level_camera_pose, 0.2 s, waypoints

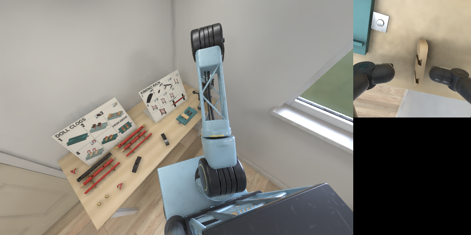R 235 871 767, 2 100 4, 45 -4 89, 44, tips 0 -35 158, 30 125 157, 0 32 160, -30 124 157. Base. Camera 905, 0 81 59, 100 0 0
R559718442502600504545496589044t500500500i500500500m500500500r500500500 B500500500

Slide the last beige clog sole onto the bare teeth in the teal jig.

R558718440502600504546496589044i500500501
